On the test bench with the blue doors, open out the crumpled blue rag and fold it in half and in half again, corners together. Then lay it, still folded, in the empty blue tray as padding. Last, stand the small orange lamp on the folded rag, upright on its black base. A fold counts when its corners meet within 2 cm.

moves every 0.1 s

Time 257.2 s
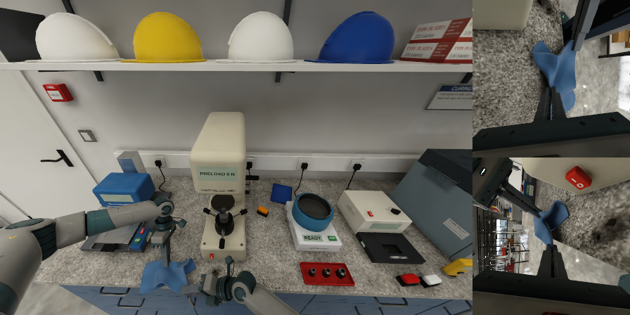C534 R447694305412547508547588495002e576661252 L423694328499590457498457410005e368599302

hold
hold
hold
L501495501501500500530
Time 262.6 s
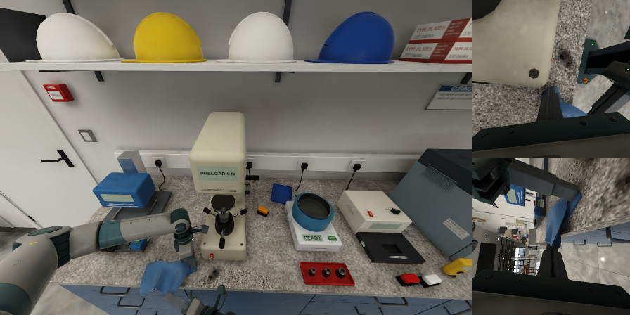C534 R434692301412528538526596489002e561664224 L453698328510598482528480406000e374608302

hold
L501499495500502500500
L502499488500506500500
L502499481499510499500
L502498476499513499500
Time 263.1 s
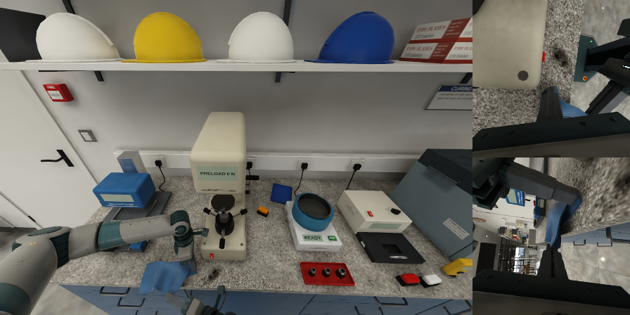C534 R434692301412528538526596489002e561664224 L454697325510598481521480404000e374608302

L502497474499514499500
L502496474499514499500
L502496474499514498500
L502497474498514498500
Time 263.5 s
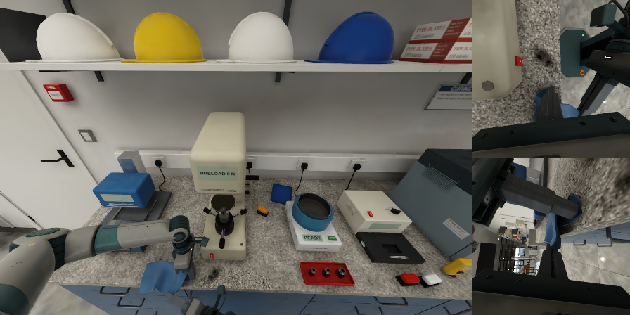C534 R434692301412528538526596489002e561664224 L454697318508598479508479403000e373608301

L502498474498514498500
L503499474498514499500
L503499478499512499500
L502499485
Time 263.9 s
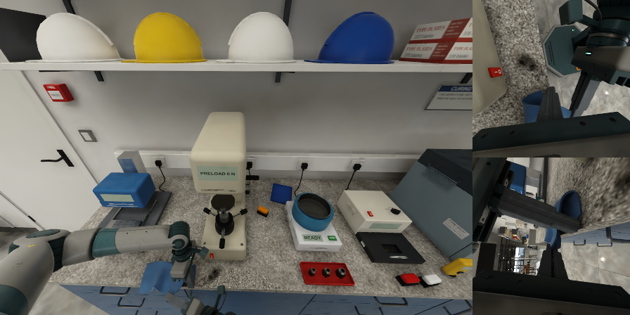C534 R434692301412528538526596489002e561664224 L455696310506597476492477403000e373609301

hold
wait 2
L501499499
hold
L502498503499495501500
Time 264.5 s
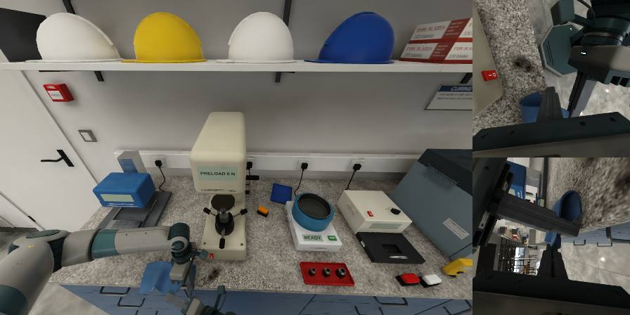C534 R434692301412528538526596489002e561664224 L455696308506597476490477403000e373609300

L502496509499487503500
L502495516498483504500
L502496521499486504500
L501498523
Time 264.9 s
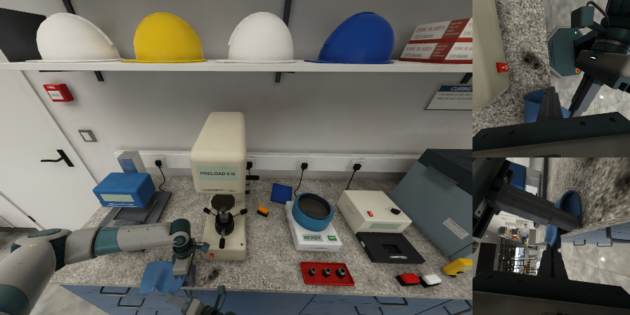C534 R434692301412528538526596489002e561664224 L455696312506597475502475403000e374609301

L500501523500496501500
L500503519
L500505513
L500505508
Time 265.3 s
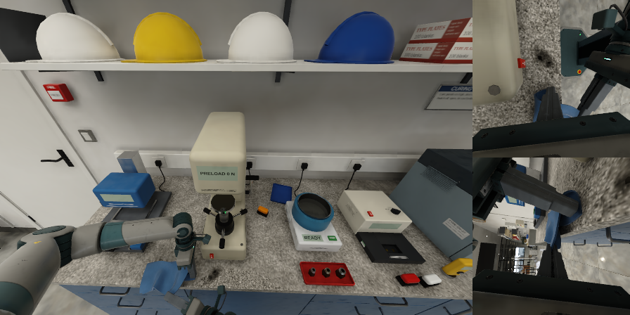C534 R434692301412528538526596489002e561664224 L455697319506597475508475404000e375609303

L500503503
hold
hold
L500500493500503500500
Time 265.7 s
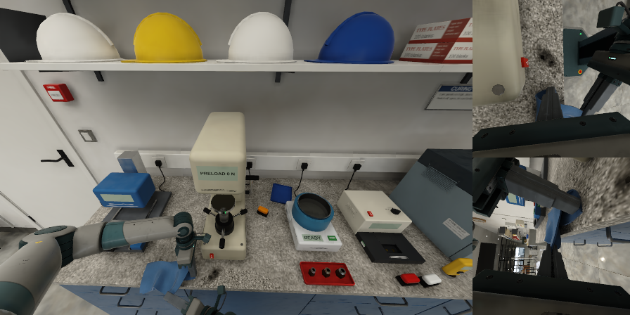C534 R434692301412528538526596489002e560664224 L455697320506597475508475403000e376609303

L500500487501505499500
L500500482501507498500
L501500480501508498500
L501500478500508498500
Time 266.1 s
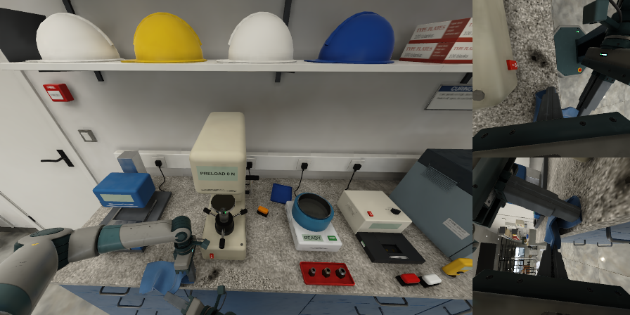C534 R434692301412528538526596489002e561664224 L454697316506597476501476403000e374609302

L501500478500508498500
L501500479500508498500
L501500480501507498500
L501500485501505499500
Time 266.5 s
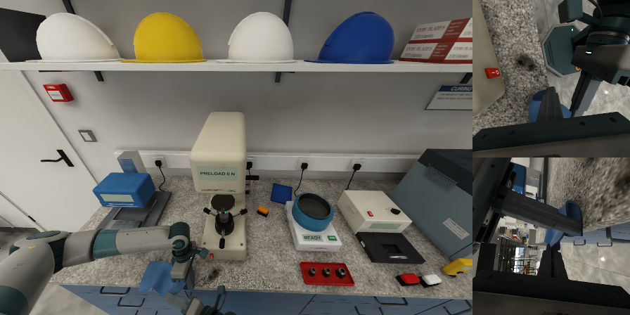C534 R434692301412528538526596489002e561664224 L455698309507597476492477403000e373610300

hold
hold
hold
hold
R507499501501501501500
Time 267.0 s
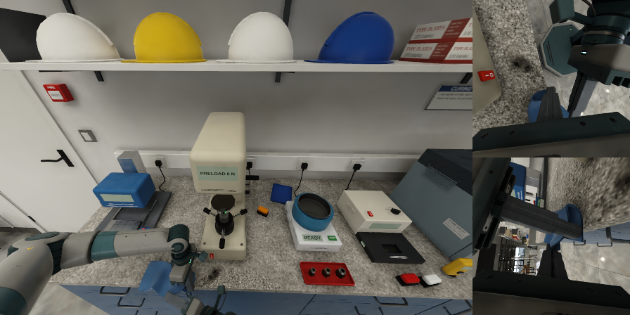C534 R434692301412528538526596489002e561664224 L455698308506597476490477403000e372610299

R514498502501502503500
R521498503502502504500
R524498504502502504500
R524497505502502505500
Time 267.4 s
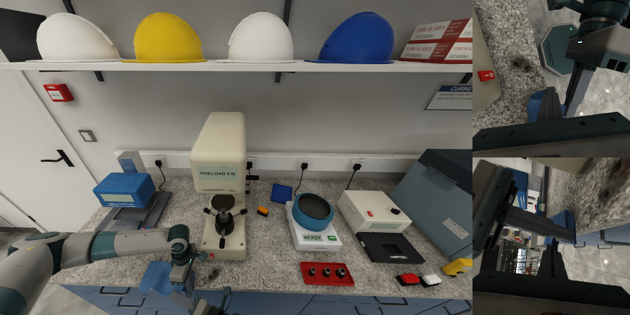C534 R440692302412524540522597490002e566664226 L455698308506597476490477403000e372610299

R523497505502502504500
R517498503
R510498501501501502500
hold
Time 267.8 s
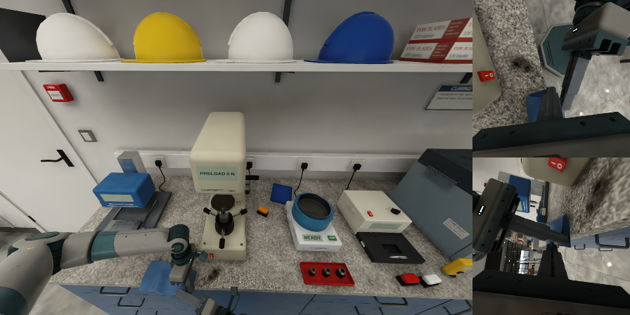C534 R444692304412521542519598491002e573663229 L454698308506597476490477403000e372610299

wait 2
R501499499
L501498499
L501490501499498501500
L501479504499496501500
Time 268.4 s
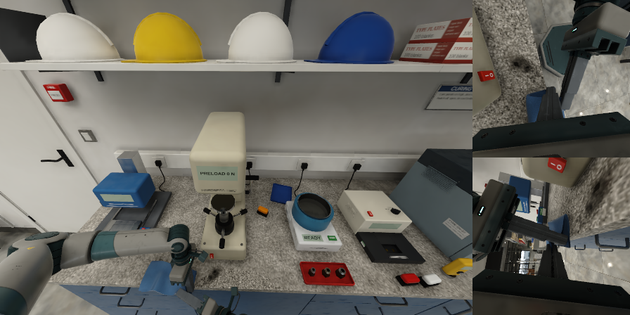C534 R444692304412521542519598491002e574663229 L455697308506597476490477403000e372610299

L499471508499495501500
R502499499500499500500 L497468511499495501500
R505499501498495495500 L491470513499496501500
R509500504496490488500 L486473516
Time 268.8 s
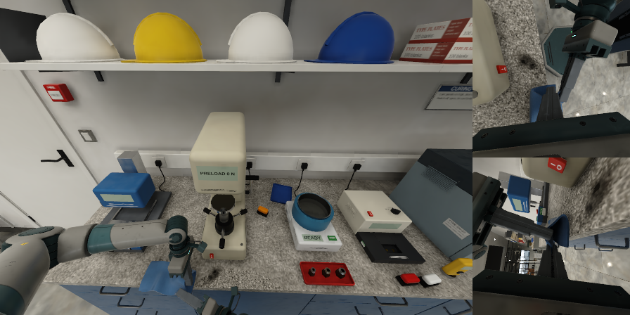C534 R445692304411522541520598491002e574663229 L453688311506597475496476403000e371605301

R513501506494486483500 L482476518e488478502
R515502507494484481500 L481479517
R516504507494486483500 L486485512
R514505507496489487500 L492491507
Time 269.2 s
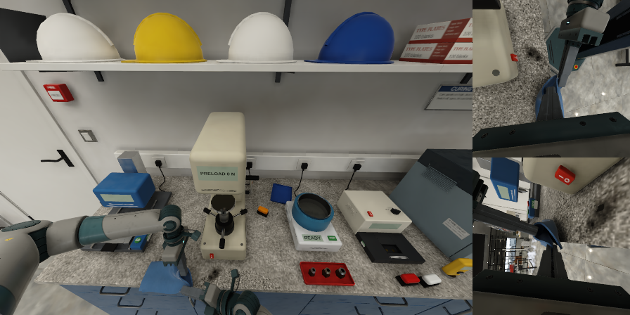C534 R448692306412538527536593490002e575663236 L448682316507597475497475403000e367599301

R512507506497492490500
R510508504498494493500
R507506503498497495500
hold
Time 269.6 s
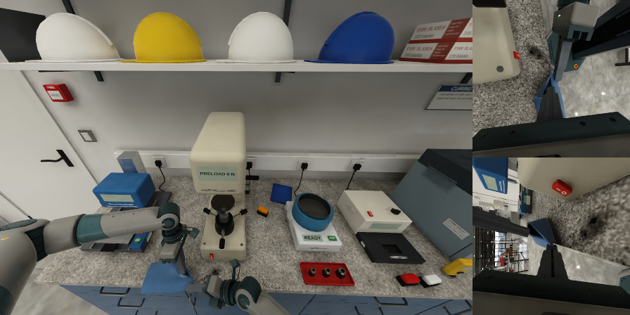C534 R452695308414548518548587490002e577662244 L447681317506597475497475403000e366598301

hold
R501500499500500499500
hold
hold
L498491502502508493540
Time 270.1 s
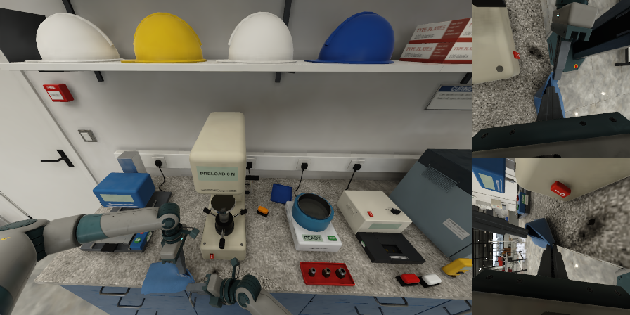C534 R452695308415550517549587490002e576662244 L447681317506597475497475403000e366599301

L495483506504516486540
L491481510505523480540
L489484512505526477513
L488491513505527476500
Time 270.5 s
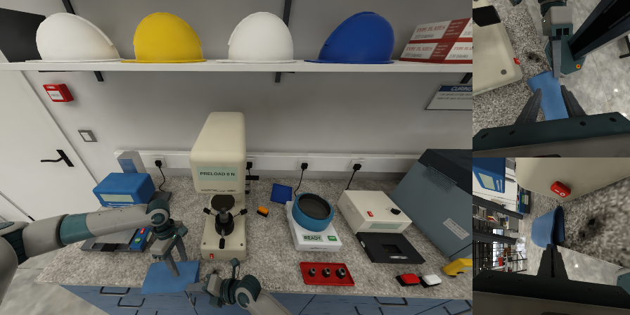C534 R452695308415550517549587490002e576662244 L444676319518595476473482405050e360594295

L488498513505526476500
L490505511505524478500
L493510507504520481500
L498513503503514487500
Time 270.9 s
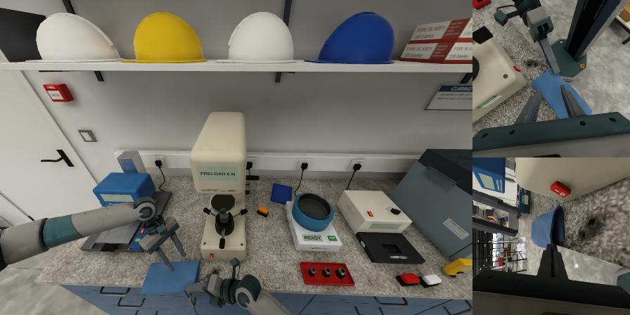C534 R452695308415550517549587490002e577662244 L441677323533591474449494414050e355593289

L503516498
L507518495
L509519493
L509519493
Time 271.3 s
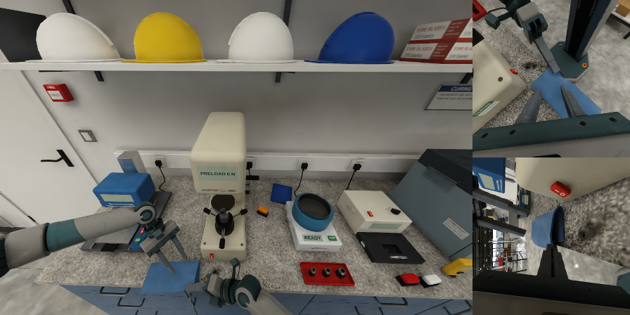C534 R452695308415550517549587490002e577662244 L442683323538588472441500420050e356596288

L509517493
L506513495
hold
hold
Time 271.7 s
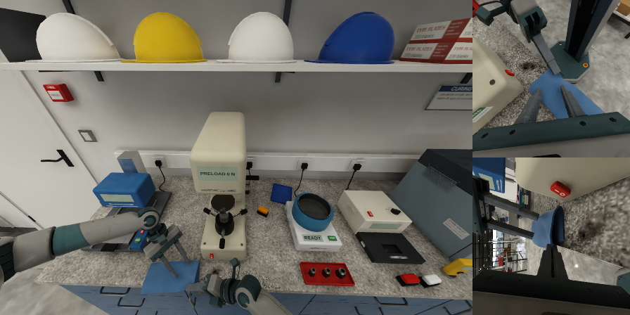C534 R452695308415550517549587490002e577662244 L444687321538588472441500420050e357599289

hold
hold
L505497502501491505460
L508496506501483510460
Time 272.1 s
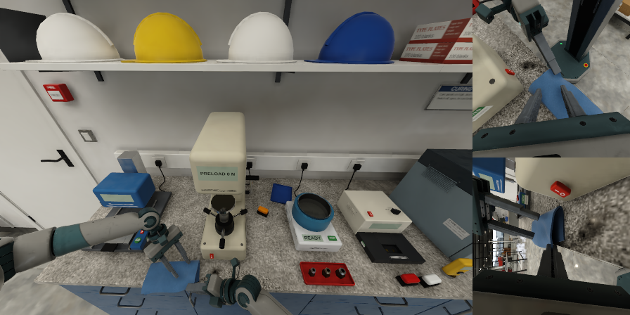C534 R452695308415550517549587490002e577662244 L444688321538589473442500419050e357599289

L510494509502476513460
L511494510502474515500e507499512
L512496510502473515465
L513498511502473515500
